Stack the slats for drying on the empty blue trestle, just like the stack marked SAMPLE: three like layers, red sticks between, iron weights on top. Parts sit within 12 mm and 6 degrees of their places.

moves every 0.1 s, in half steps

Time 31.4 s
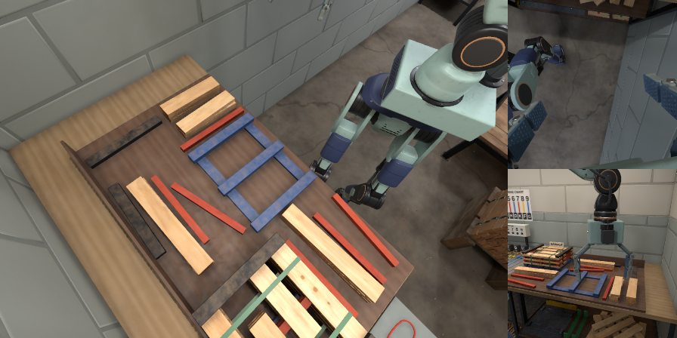C565 R539615426499600500409499541138e608505388

R500500500500500500460
R501500488500498500460
R505500471500494500460
R509502446500488500460
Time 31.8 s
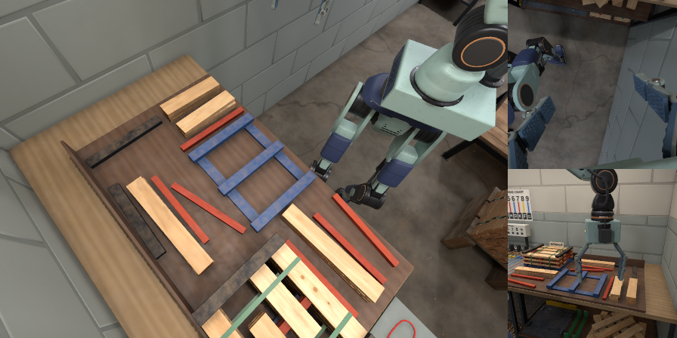C565 R539615422499600500408499538111e609504387

R513506424500482500460
R517510407500480500460
R517514397500478500470
R516516394500476500500
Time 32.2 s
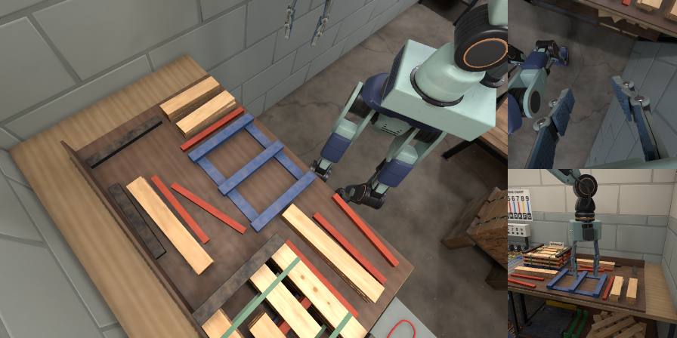C565 R542618400499600501403499523059e615502380

R518520395498476499500
R520522396498476499500
R518524395498476499500
R516526394498476499500
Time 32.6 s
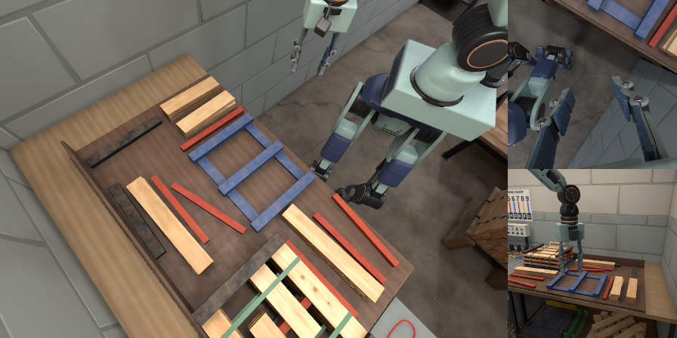C565 R546623377499600501400499505059e618501375

R517528397498478499500
R517528397498478499500
R517530397498476499500
R516530398499476502500
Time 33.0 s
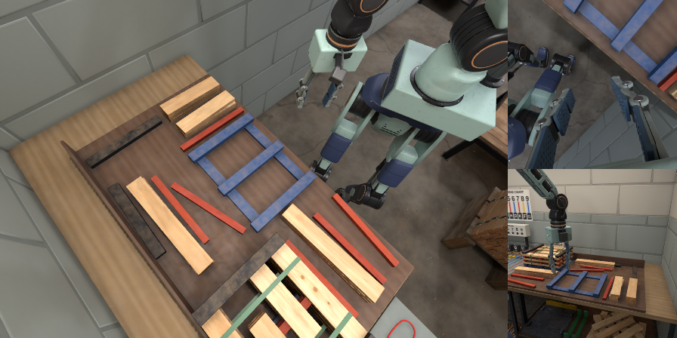C565 R550630354500600501401500487059e614502372

R517532397499476502500
R517532397498476499500
R517532397498476499500
R516532398497476500500e458518473
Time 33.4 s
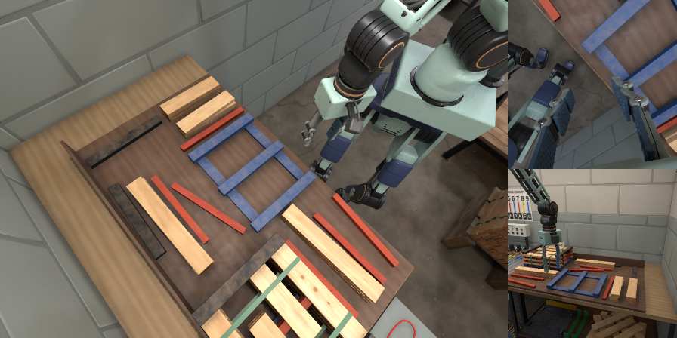C565 R553637331500600501405500469059e607504365

R517532397497476500500e456522469
R516530398497478500500e458524460
R517530397499476502500
R515530395499476502500
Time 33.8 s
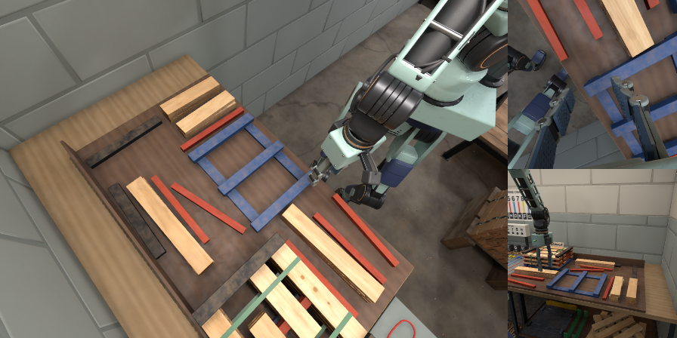C565 R557644308499600501412500452059e597510356

R517530397498476499500
R517528397498476499500
R514526397499478502500
R516524398497478500500
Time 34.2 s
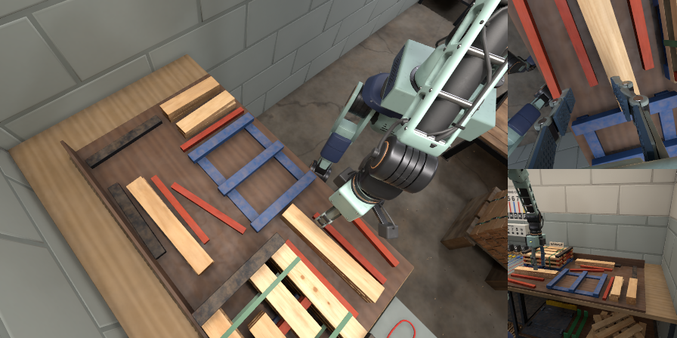C565 R560650284500600501422501437059e590518342

R517520407497480500500
R512514426499484502500
R509508446499488502500
R504504468497492500500
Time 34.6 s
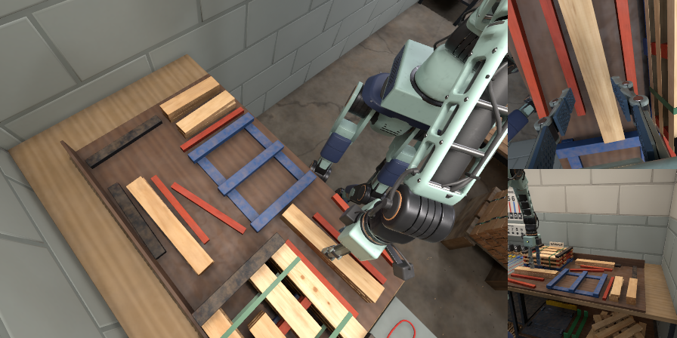C565 R563653269500600501430500429059e587525332

hold
hold
hold
hold
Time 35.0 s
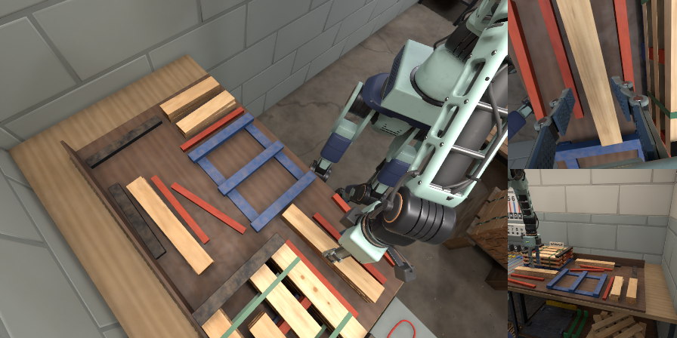C565 R563653269500600500431500428059e587526332

R501520496
R502538491
R501542488
R501536493
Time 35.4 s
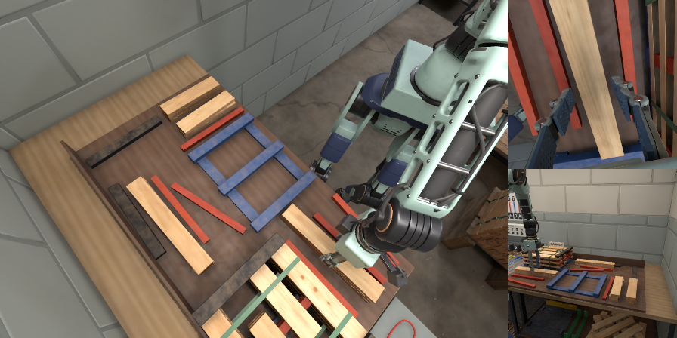C565 R563660267500600500430500428059e585530328

R500524497500500500500
R500512500
R500504500
hold
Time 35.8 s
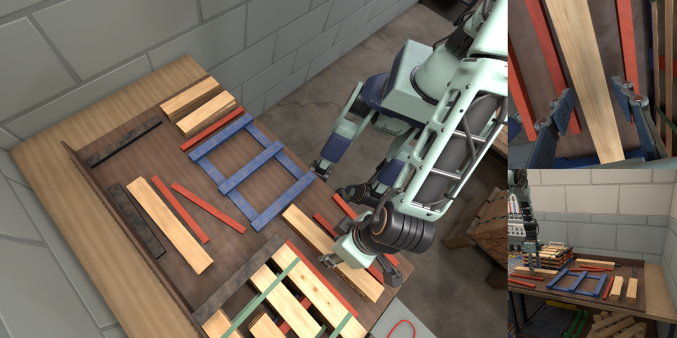C565 R563663267500600500430500428059e585532327

hold
R500500500500500500483
hold
hold
hold
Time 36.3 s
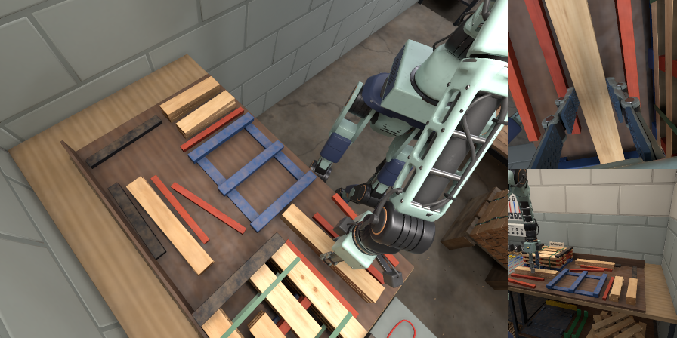C565 R563663267500600500430500428044e585532327

hold
hold
R500484500500500500490
R500468500500500500490
R500446500500500500490
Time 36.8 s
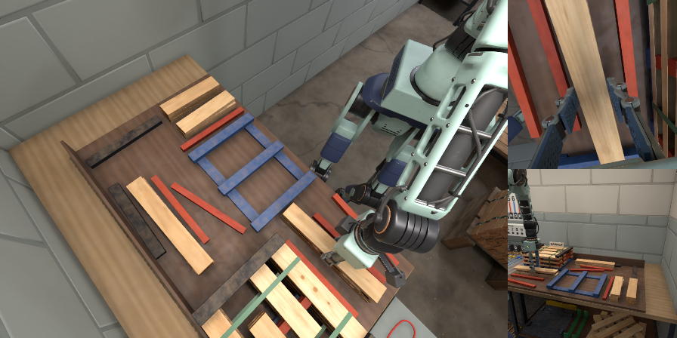C565 R563659267500600500430500428044e585530328

R500430500
R500420500
R500422500
R498438499
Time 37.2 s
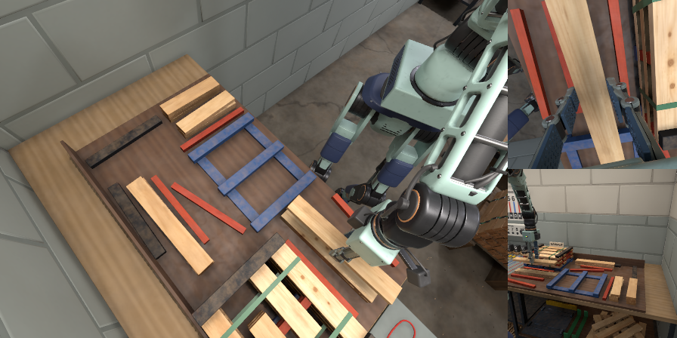C565 R563643267500600500430500428044e590522334

R500460500
R500482500
hold
hold
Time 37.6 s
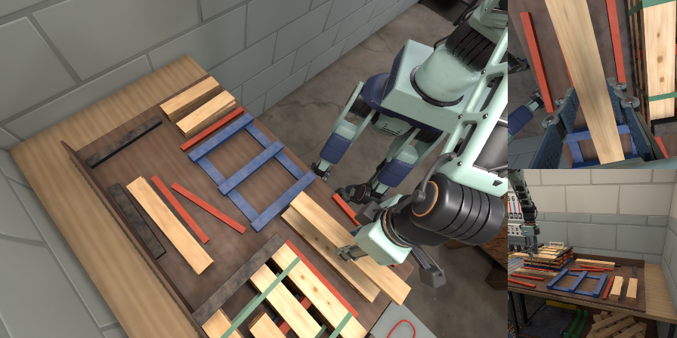C565 R563637267500600500430500428044e592521336

hold
hold
B499497498
B498492495
B496486491
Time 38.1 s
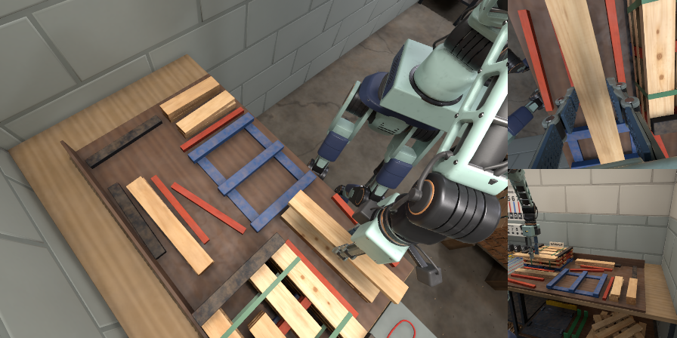C565 R561638268500600500430500429044e590521337

B495480488
B493475485
B492472483
B491469481
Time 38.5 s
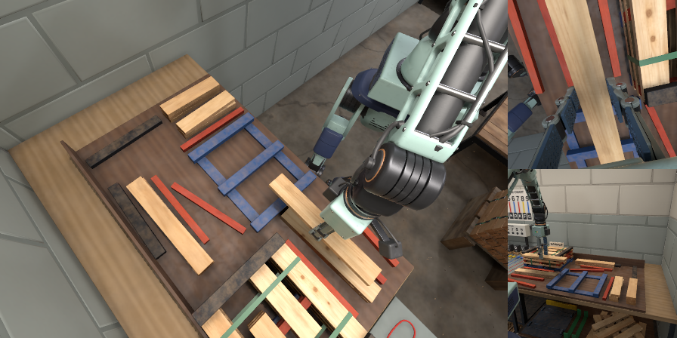C565 R548638279500600500427500432044e580521346

B491467480
B491466479
B491465479
B490466479
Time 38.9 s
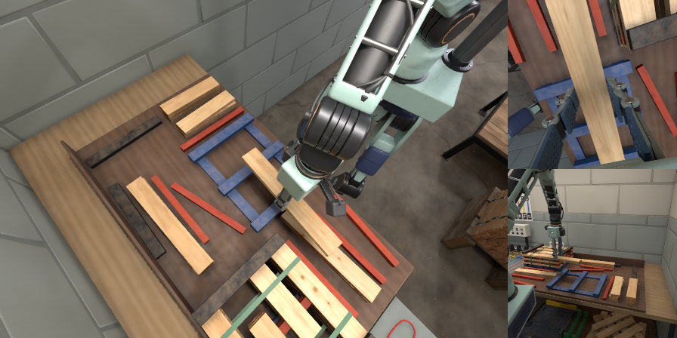C565 R530638295500600500423500437044e566521360

B491468480
B492470481
B493474484
B494478486
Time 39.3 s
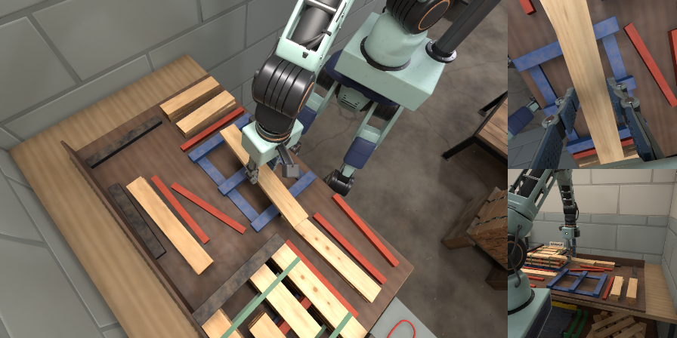C565 R514638310500600500419500441044e554521373

B495483489
B497488493
B498493496
B503498494
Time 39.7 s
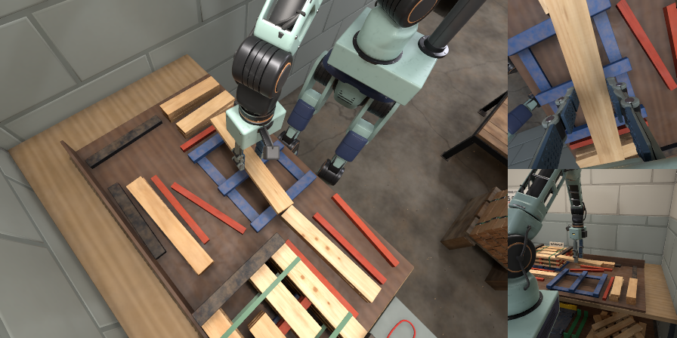C565 R508638317500600500418500443044e549521379

B513499481
B526497463
B534495450
B537494446
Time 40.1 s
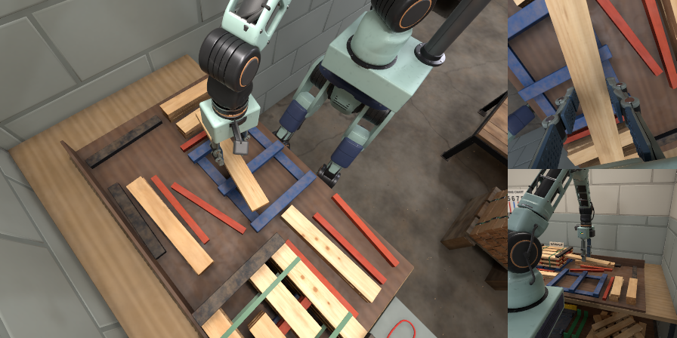C565 R493638320500600500413500451044e540520377

B532495453
B522497468
B509499487
hold
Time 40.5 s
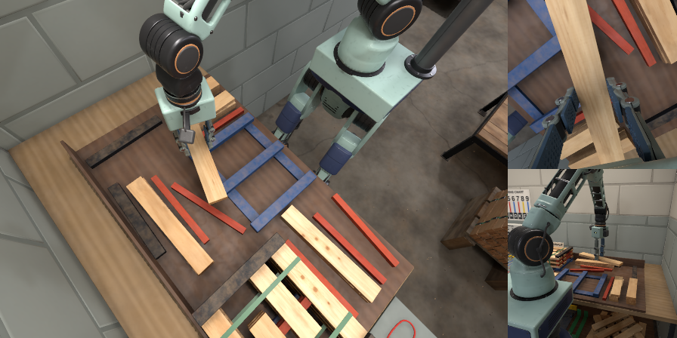C565 R476638325501600500408501461044e529521377

hold
hold
hold
hold
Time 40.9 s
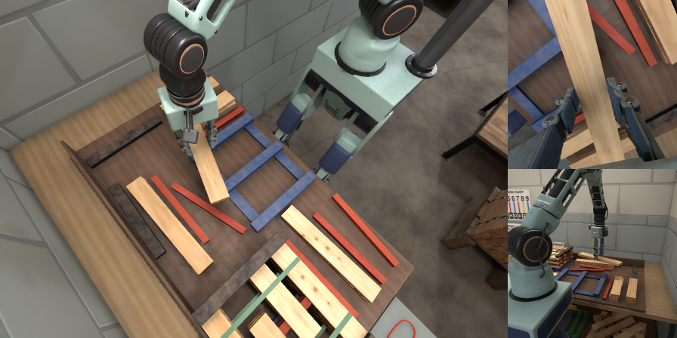C565 R477638325500600500408500460044e530521377

R501500498
R513504490500494500500
R527514478500486500500
R543532465500478500500
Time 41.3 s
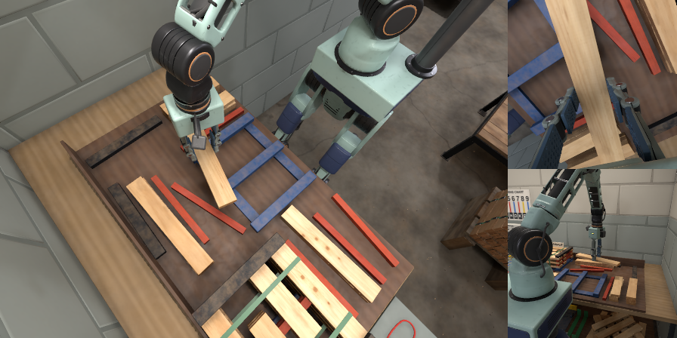C565 R481640321500600500411500454044e530521376

R553552455500472500500
R551562454500470500500
R549562457500472500500
R539548467498478499500
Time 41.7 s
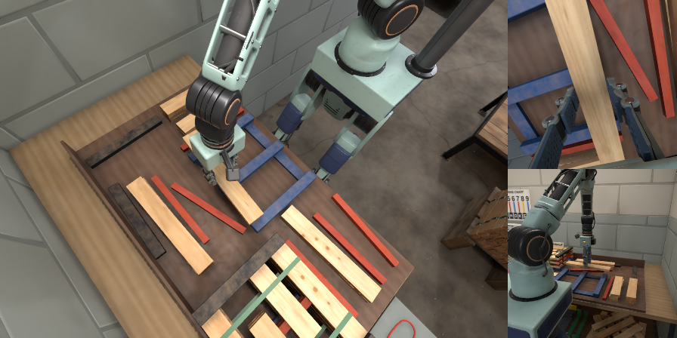C565 R492653311500600501423501436044e528525368

R527530478497484500500
R513514490
R505504496500498500500
hold
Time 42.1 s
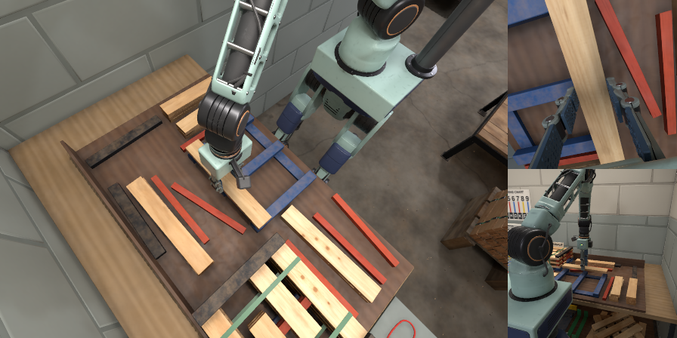C565 R495656309500600500427500432044e527527366

hold
R500512500
R501524498
R501526498
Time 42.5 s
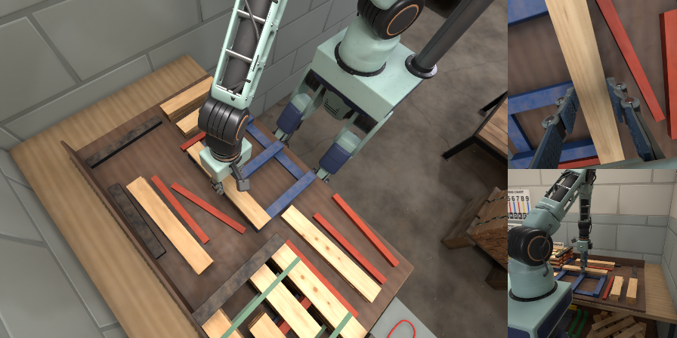C565 R495660309500600500427500432044e526529365

R500520500
R499514502
R500508500500500500515
R500502500500500500509
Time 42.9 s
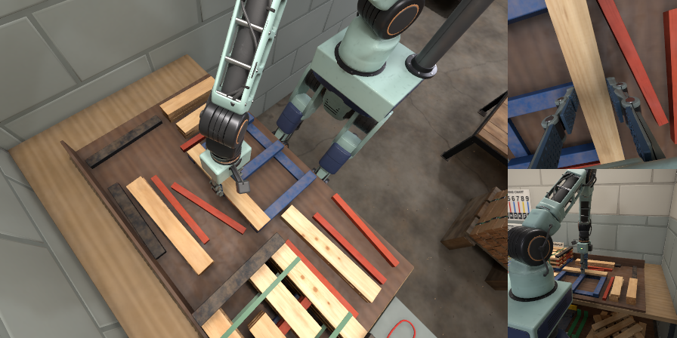C565 R495662309500600500427500432049e525530364

hold
R500500500
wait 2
R500484500
R500468503500502500500
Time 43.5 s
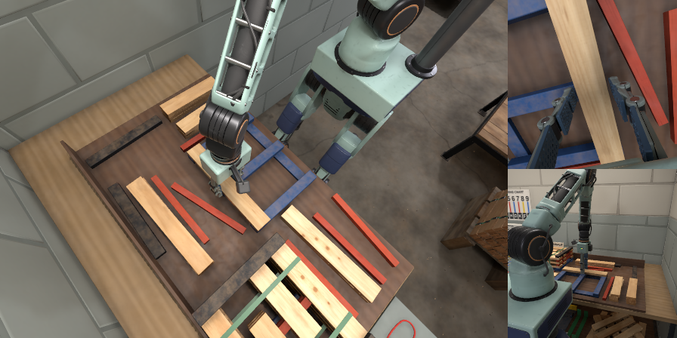C565 R495661309500600500427500432053e525530364

R495468516500514500500
R490476530500526500506
R487482540500532500500
R484484546500534500500
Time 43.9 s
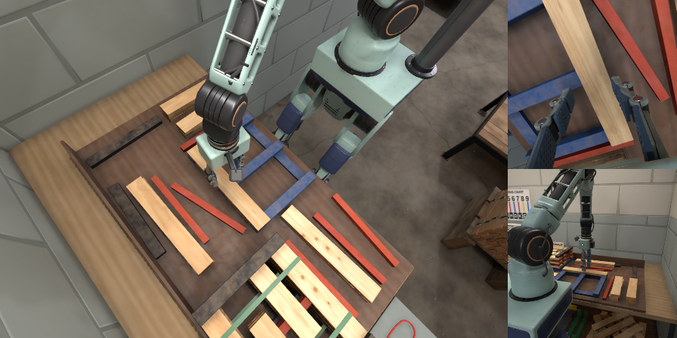C565 R493655315500600500416500445059e528525368

R485488549500536500500
R484492551500536500500
R485492552501536498500
R484492551501536498500
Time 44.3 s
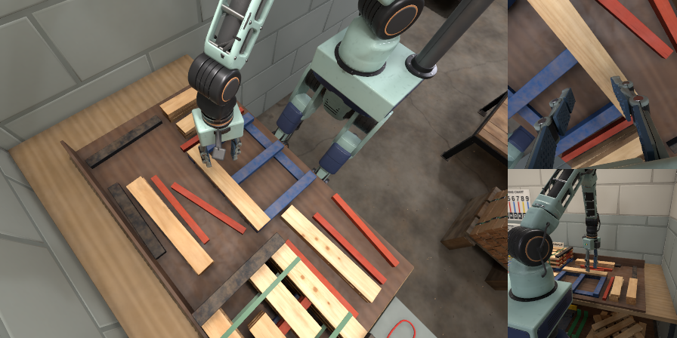C565 R490653326500600500405500470059e531521373

R484494551502536501500
R485494549502536501500
R484494551501536498500
R484496551500536500500
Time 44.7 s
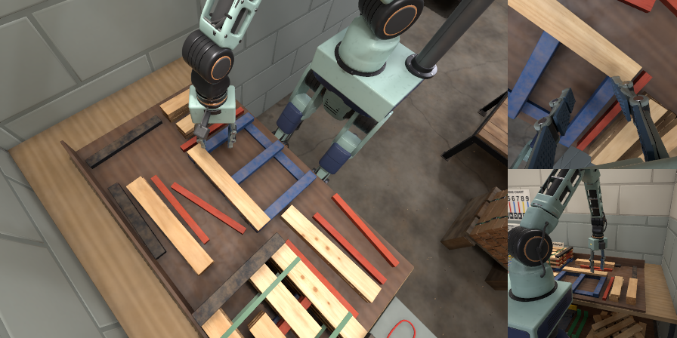C565 R486651337500600500400500498059e533518377

R484498551500536500500
R485496549500536500500
R484498551500536500500
R484498551503536500500
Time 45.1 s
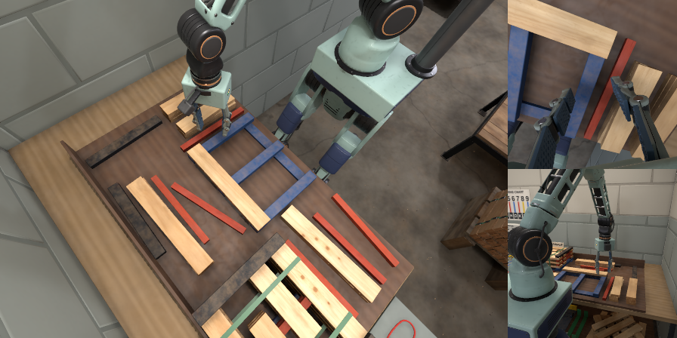C565 R483651349500600499403500525059e534517381

R484500551501536498500
R484500551500536500500
R484502551500536500500
R485504549502534501500
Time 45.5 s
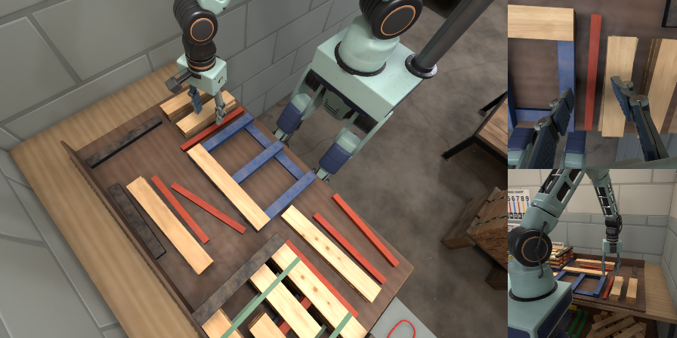C565 R479651360500600500414500551059e534516384

R486506545502532501500
R487504540500528500500
R488504531500522500500
R493504519500516500500
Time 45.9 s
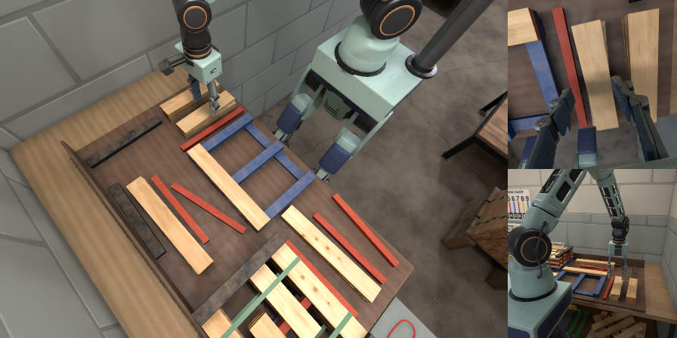C565 R476652369500600500427500569059e533517386

R497504508
R499502504
hold
hold
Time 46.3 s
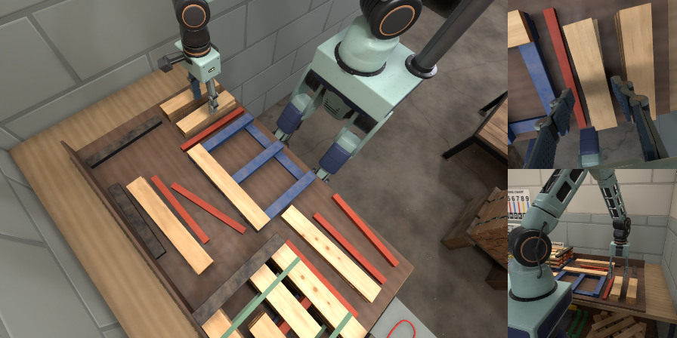C565 R476653370500600500430500571059e532517387

R497518500
R496538502
R499544502
R500536500
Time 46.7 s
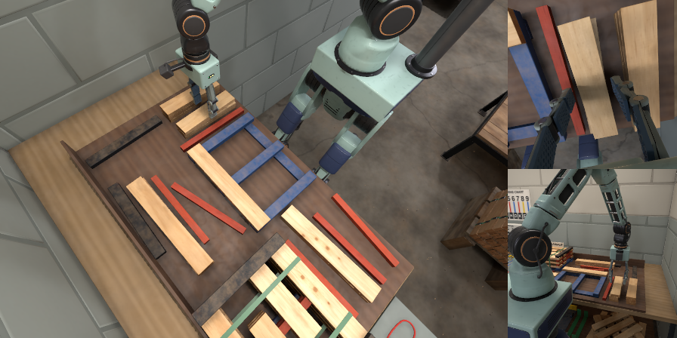C565 R475659371500600500429500571059e528520386

R500524500
R500512500
R500504500
hold
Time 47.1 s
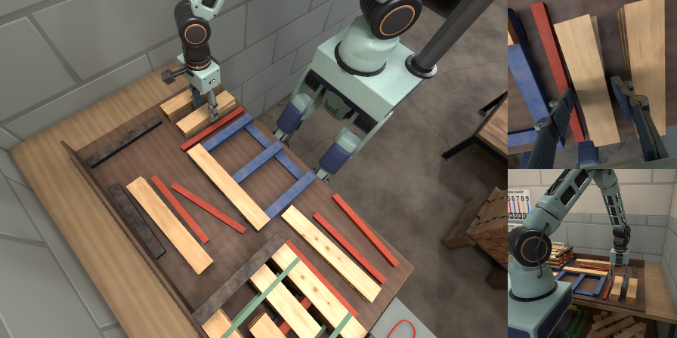C565 R475662371500600500429500571059e526522386

R500500500500500500483
hold
hold
hold
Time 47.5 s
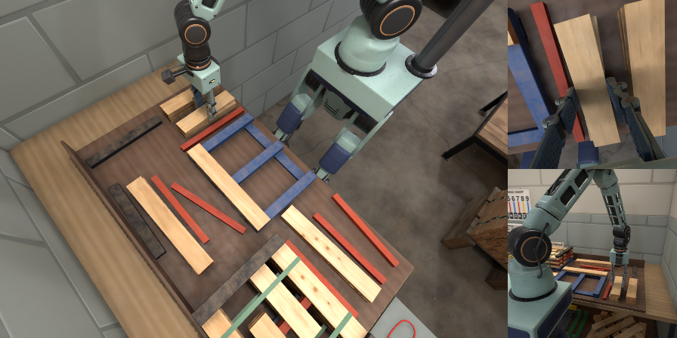C565 R475662371500600500429500571044e526522386

hold
hold
R500486500500500500490
R501472498500496500490
R507466491500486500490
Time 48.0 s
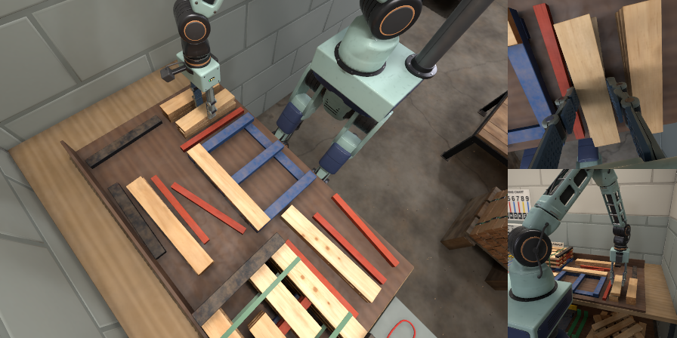C565 R475660371500600500429500570044e528521386

R514466478500476500500
R523472467500470500500
R529478456501466498500
R532486452501464498500
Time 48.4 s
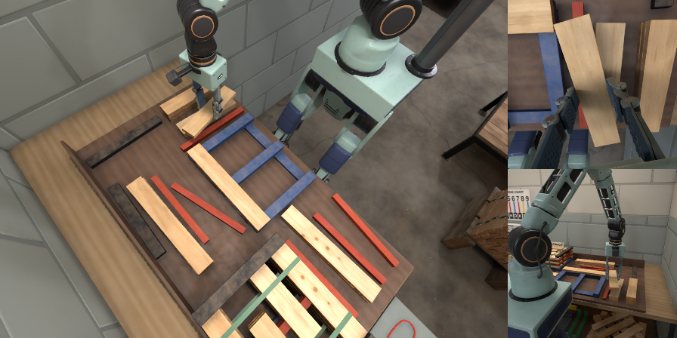C565 R480653364500600500415500553044e533517385

R534490450500462500500
R535494451500464500500
R535496451498464499500
R534498450498464499500
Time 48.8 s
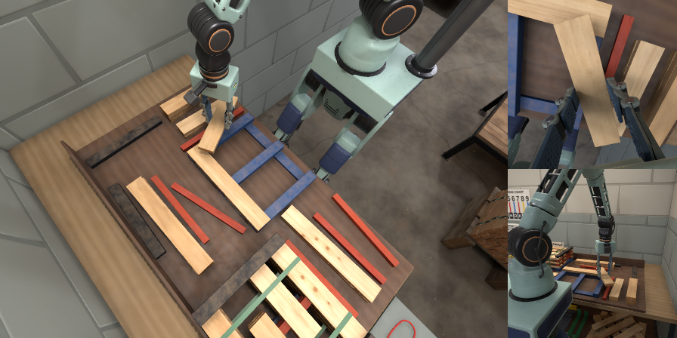C565 R487652353500600500404500527044e536515382

R534498450500464500500
R535500449500464500500
R534502450498464499500
R534502450498464499500
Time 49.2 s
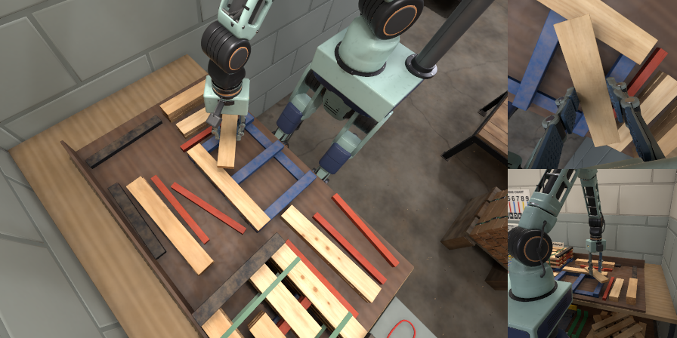C565 R495652341500600500400500500044e538515378

R534502450500464500500
R534504450500464500500
R534506450498464499500
R534506450498464499500
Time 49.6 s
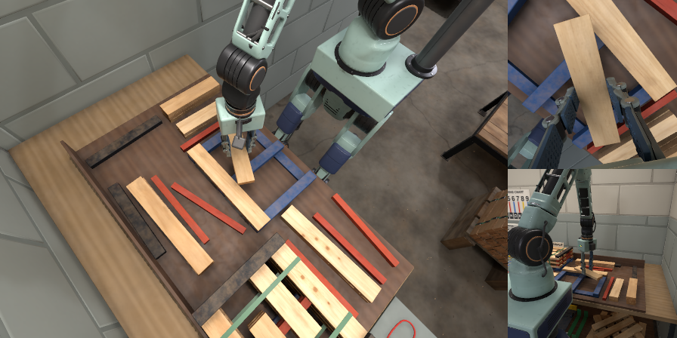C565 R502653330500600500404500472044e538516374

R534506450500462500500
R534506450500462500500e493510482
R532508452498466499500
R530508455497468500500
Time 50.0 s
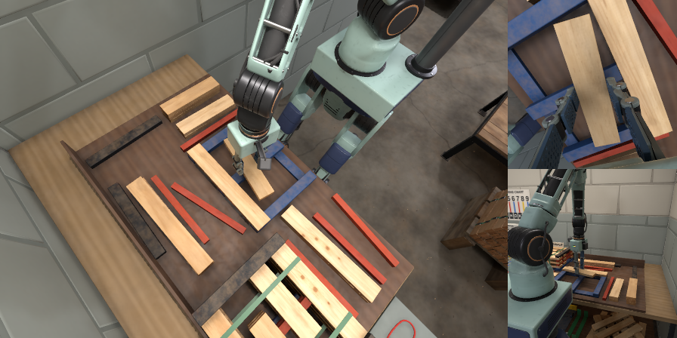C565 R510654319500600500416501446044e537518370

R526508460499470502500
R522508469500478500500
R513506480500486500500
R507502491498492499500
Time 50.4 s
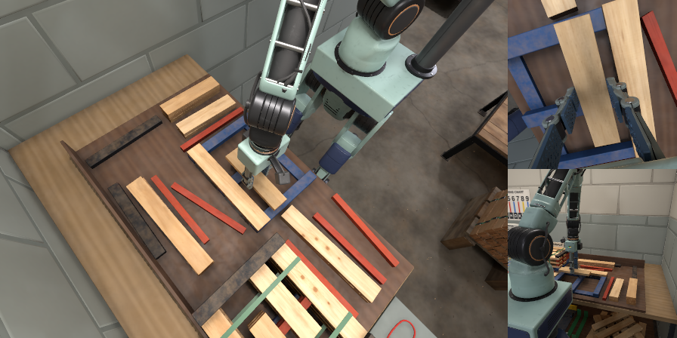C565 R514656312500600500426500432044e536520365

hold
hold
R500500500
R501502498
